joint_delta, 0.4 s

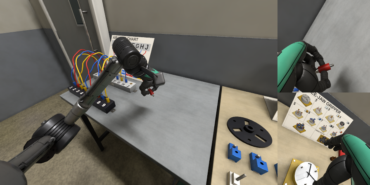R joints 79 128 -27 115 -74 89 -150, 297 -501 347, 1 0 -100, 86 -51 1, 96, tips 15 -12 123, 21 106 124, 4 106 125, -13 107 122, -28 104 102. L joints 64 27 -35 116 42 -102 12, 528 84 139, 11 16 -98, -81 58 0, 2, tips 17 -34 106, 19 -57 108, 6 -45 62, -10 -43 55, -22 -43 50. Torso joints 176. Base. Head 15 26. Camera 183 24 413, 76 24 -61, 26 -97 -6

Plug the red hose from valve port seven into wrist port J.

L586535412381370600341498t504478486i505521485m500501501r500500500l500501501 B500500500 E500500
